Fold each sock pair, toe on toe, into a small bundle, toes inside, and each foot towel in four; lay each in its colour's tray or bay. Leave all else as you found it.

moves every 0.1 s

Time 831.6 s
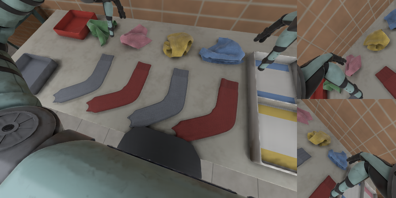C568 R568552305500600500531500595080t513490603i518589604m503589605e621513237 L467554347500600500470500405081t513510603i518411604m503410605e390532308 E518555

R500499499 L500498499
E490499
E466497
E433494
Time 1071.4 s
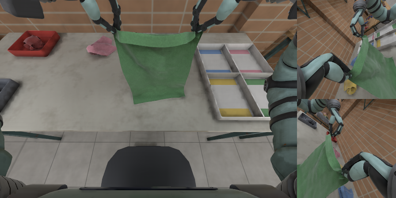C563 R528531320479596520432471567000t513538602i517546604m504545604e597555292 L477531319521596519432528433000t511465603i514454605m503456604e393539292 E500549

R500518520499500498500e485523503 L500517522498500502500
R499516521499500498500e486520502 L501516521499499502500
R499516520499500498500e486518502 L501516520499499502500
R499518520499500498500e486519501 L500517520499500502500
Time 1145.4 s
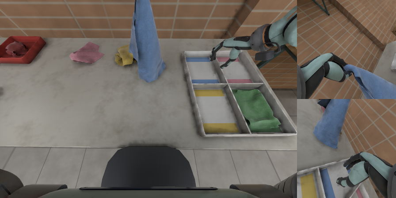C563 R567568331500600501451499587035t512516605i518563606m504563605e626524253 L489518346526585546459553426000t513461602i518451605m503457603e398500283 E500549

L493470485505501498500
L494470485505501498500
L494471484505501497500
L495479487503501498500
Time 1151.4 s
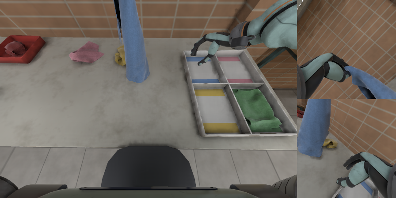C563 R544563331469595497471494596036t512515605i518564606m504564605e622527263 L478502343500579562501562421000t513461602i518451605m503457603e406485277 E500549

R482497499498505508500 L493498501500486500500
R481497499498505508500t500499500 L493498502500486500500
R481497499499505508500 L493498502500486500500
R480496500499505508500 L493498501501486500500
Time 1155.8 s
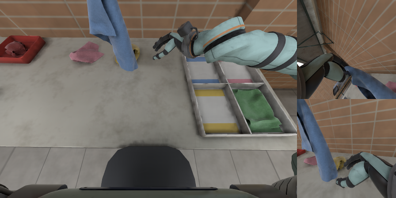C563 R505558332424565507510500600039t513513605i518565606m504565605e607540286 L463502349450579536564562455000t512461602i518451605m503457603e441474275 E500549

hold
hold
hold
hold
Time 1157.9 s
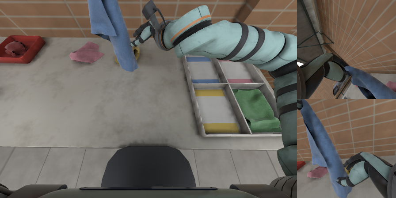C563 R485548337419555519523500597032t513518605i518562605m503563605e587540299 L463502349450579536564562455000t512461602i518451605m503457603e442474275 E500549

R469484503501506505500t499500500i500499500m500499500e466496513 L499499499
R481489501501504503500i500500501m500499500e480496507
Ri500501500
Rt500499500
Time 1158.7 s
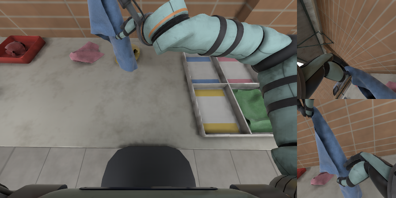C563 R477544338417551525529500596032t513517605i518562605m503562605e577539303 L462502349450579536564562455000t512461602i518451605m503457603e441474275 E500549

hold
hold
hold
hold
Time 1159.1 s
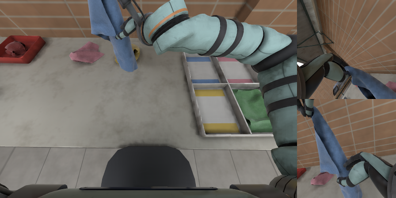C563 R477544338417551525529500596032t513517605i518562605m503562605e578539303 L462502349450579536564562455000t512461602i518451605m503457603e442474275 E500549

hold
hold
hold
hold
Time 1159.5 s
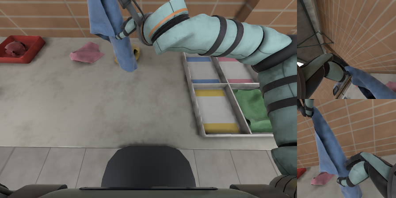C563 R477544338417551525529500596032t513517605i518562605m503562605e578539303 L462502349450579536564562455000t512461602i518451605m503457603e442474275 E500549

hold
hold
hold
hold
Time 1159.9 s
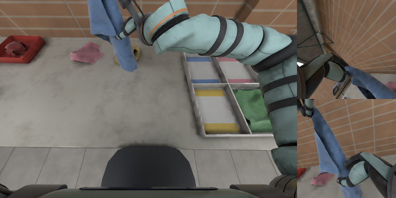C563 R477544338417551525529500596032t513517605i518562605m503562605e578539303 L462502349450579536564562455000t512461602i518451605m503457603e442474275 E500549

hold
hold
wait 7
R498500501
R496501503
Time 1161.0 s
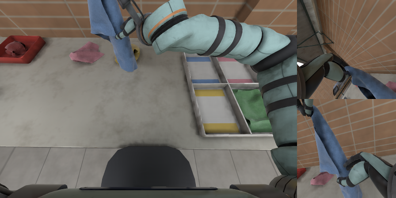C563 R476544339417551525529500596032t513517605i518562605m503562605e577539303 L462502349450579536564562455000t512461602i518451605m503457603e441474275 E500549

R496501504
R496501504
R495501503
R492500502
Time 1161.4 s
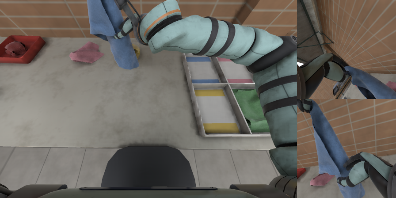C563 R474545341417551525529500596032t513517605i518562605m503562605e575540303 L462502349450579536564562455000t512461602i518451605m503457603e442474275 E500549

R490499502
R490498502
R490499502
R489500502
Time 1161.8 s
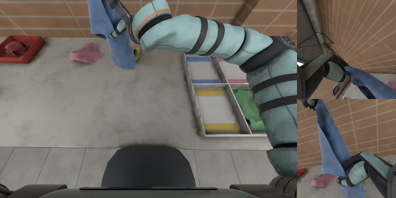C563 R470546343417551525529500596032t513517605i518562605m503562605e571541305 L462502349450579536564562455000t512461602i518451605m503457603e442474275 E500549

R490499503
R491498503
R495498501
hold
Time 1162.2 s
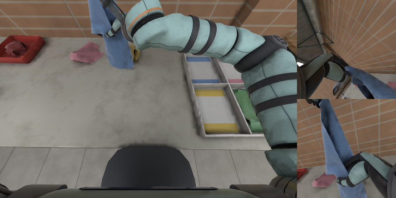C563 R467546344417551525529500596032t513517605i518562605m503562605e567541305 L462502349450579536564562455000t512461602i518451605m503457603e442474275 E500549

hold
hold
hold
hold
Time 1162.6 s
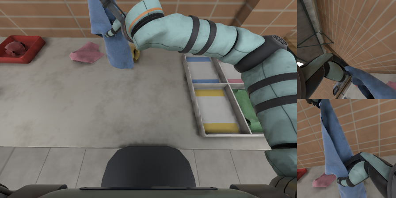C563 R467546344417551525529500596032t513517605i518562605m503562605e567541305 L462502349450579536564562455000t512461602i518451605m503457603e442474275 E500549

hold
hold
hold
hold
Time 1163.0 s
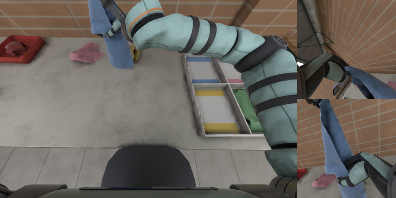C563 R467546344417551525529500596032t513517605i518562605m503562605e567541305 L462502349450579536564562455000t512461602i518451605m503457603e442474275 E500549

hold
hold
hold
hold
hold
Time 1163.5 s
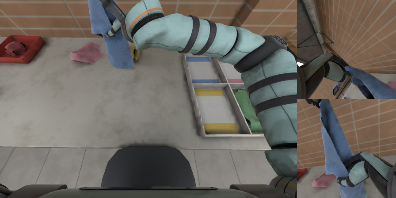C563 R467546344417551525529500596032t513517605i518562605m503562605e567541305 L462502349450579536564562455000t512461602i518451605m503457603e442474275 E500549

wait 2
Rt500503500i500497500m500497500
Ri500498500m500499500
Rt501509498i500495499m500497499
Rt500502500i500499500m500499500
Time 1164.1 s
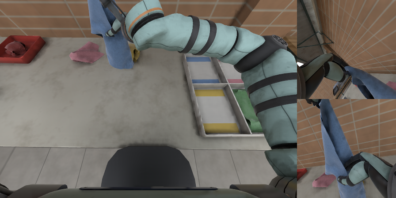C563 R467546344417551525529500596023t513523604i518558605m503559605e567541305 L462502349450579536564562455000t512461602i518451605m503457603e442474275 E500549

Rt500506499i500496500m500497500
Rt500498501i500500501m500499501
Rt500501500i500499500
Rt500507498i500495498m500497499
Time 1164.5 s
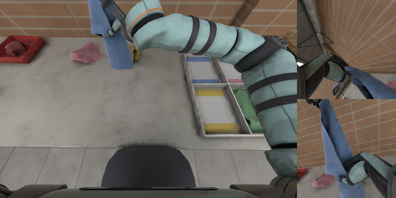C563 R467546344417551525529500596022t513523604i518557605m504558606e567541305 L462502349450579536564562455000t512461602i518451605m503457603e442474275 E500549

Rt501516496i500490497m500494498
Rt501515495i500490497m500494498
Rt501511496
Rt501507498i499495499m500496499
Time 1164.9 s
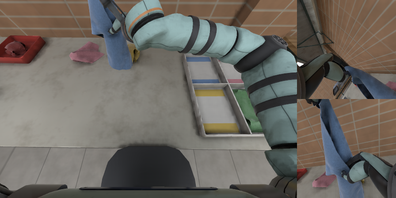C563 R467546344417551525529500596001t514537600i518548603m504552603e567541305 L462502349450579536564562455000t512461602i518451605m503457603e442474275 E500549

Rt501506498i499495499
Rt501506498i499494499
Rt501508497i500493498m500497500
Ri500493498
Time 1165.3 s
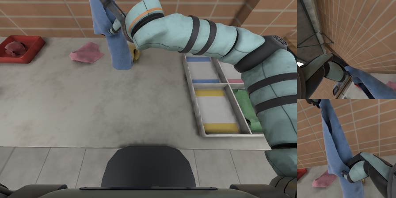C563 R467546344417551525529500596000t513537601i517548604m504548603e567541305 L462502349450579536564562455000t512461602i518451605m503457603e442474275 E500549

Rt502509497i500493498m500497500
Ri500492498
Rt502510496i499491497m500498499
Rm500498499
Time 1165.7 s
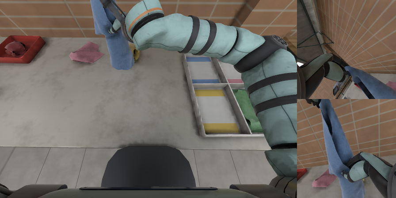C563 R467546344417551525529500596000t513537602i517547604m503547603e567541305 L462502349450579536564562455000t512461602i518451605m503457603e442474275 E500549

Rt502511496
Rm500498500
hold
Ri500490496m500497499
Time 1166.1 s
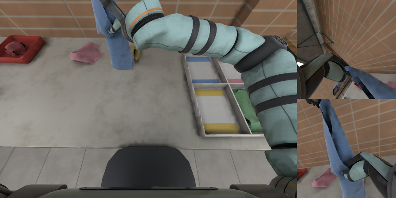C563 R467546344417551525529500596000t512538602i517548604m503546604e567541305 L462502349450579536564562455000t512461602i518451605m503457603e442474275 E500549

Rt502511495i500489496
hold
R502496499500499500500 L497499498499504499500
R504492499500498498500 L492499497498511496500
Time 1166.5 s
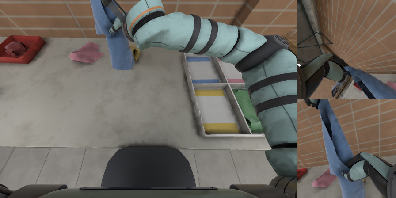C563 R467545344417551524528500596000t512538602i517548605m503546603e568541305 L462502349453580538563560451000t512461602i518451605m503457603e439474274 E500549

R504490498501498497500 L488500496497516494500
R504491498501498497500t502512495 L486500496497517493500
R505491498500498497500 L486500498497517493500
R506490499500498497500e507489498 L487500499497517494500
